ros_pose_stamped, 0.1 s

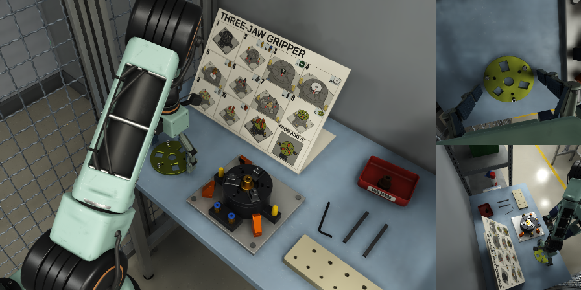R 436 269 11, 0 0 -100, 0 -100 0, 134. Base. Camera -28 -317 867, 50 45 -74, 67 -74 1
pose: {position: {x: 0.4359, y: 0.2693, z: 0.0106}, orientation: {x: 1.000, y: -0.001, z: -0.001, w: 0.000}}
gripper: {position: 0.1344}
base: {forward: 0.0000, left: 0.0000, turn_left: 0.000}

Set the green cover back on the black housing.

pose: {position: {x: 0.4357, y: 0.2690, z: 0.0105}, orientation: {x: 1.000, y: -0.001, z: -0.001, w: 0.000}}
gripper: {position: 0.1003}
base: {forward: 0.0001, left: 0.0000, turn_left: 0.000}
